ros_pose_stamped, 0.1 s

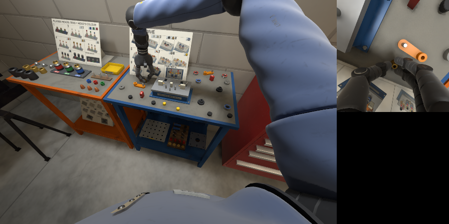R 857 98 26, -1 5 -100, -13 99 5, 5, tips 0 -14 176, 15 13 178, -15 14 177. Base. Camera 134 -8 535, 63 -4 -77, -7 -100 0
pose: {position: {x: 0.8572, y: 0.0980, z: 0.0259}, orientation: {x: 0.067, y: -0.997, z: -0.027, w: 0.002}}
gripper: {position: 0.0050}
thumb: {thumb_x: 0.0000, thumb_y: -0.0141, thumb_z: 0.1759}
index: {index_x: 0.0152, index_y: 0.0127, index_z: 0.1777}
middle: {middle_x: -0.0152, middle_y: 0.0140, middle_z: 0.1773}
base: {forward: 0.0000, left: 0.0000, turn_left: 0.000}

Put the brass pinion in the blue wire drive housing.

pose: {position: {x: 0.8576, y: 0.0982, z: 0.0305}, orientation: {x: 0.067, y: -0.997, z: -0.027, w: 0.001}}
gripper: {position: 0.0000}
thumb: {thumb_x: 0.0000, thumb_y: -0.0101, thumb_z: 0.1743}
index: {index_x: 0.0152, index_y: 0.0100, index_z: 0.1770}
middle: {middle_x: -0.0152, middle_y: 0.0121, middle_z: 0.1766}
